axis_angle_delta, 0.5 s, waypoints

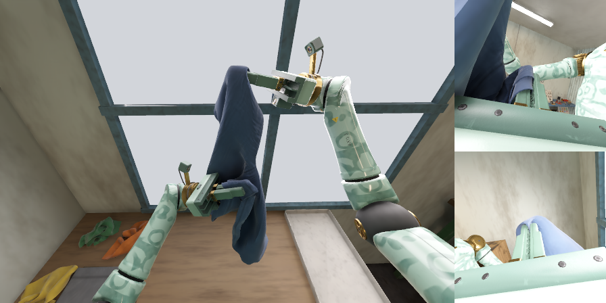R 469 -39 1624, -16 96 21, 99 17 0, 3. L 390 -29 1392, -28 -86 42, -95 31 0, 3. Base. Head 0 32. Camera 103 0 1676, 85 0 -53, 0 -100 0

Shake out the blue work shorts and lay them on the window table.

right position: -0.1 -1.0 -1.5; rotation: -0.95 -0.20 -0.23 2.5; gripper: 0.0
left position: 0.1 1.0 0.4; rotation: 0.97 -0.17 0.18 7.2; gripper: 0.0
base: 0.0 0.0 0.0
